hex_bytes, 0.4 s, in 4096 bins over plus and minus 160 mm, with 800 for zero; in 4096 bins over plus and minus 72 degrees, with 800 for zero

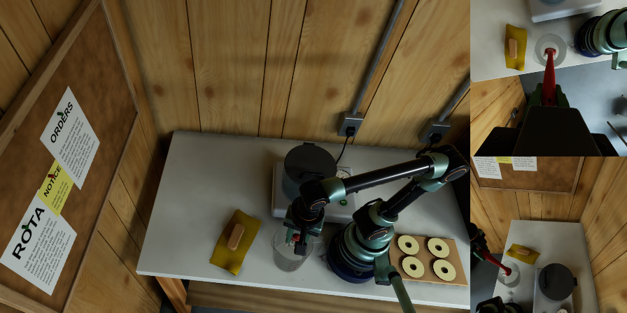R 159 801 323, 1 100 0, 94 -1 -35, 24. Camera 1112, 1 81 59, 100 -1 0

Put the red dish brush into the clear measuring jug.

85F7FEBA5800800800BE4
